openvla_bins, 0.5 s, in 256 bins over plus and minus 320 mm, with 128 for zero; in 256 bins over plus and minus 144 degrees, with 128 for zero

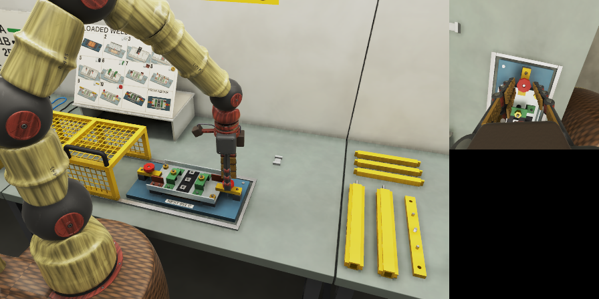R 10 85 1048, 3 80 60, -7 60 -80, 42. Camera 1603, -2 -80 -60

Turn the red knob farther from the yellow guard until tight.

128 128 128 127 85 96 82
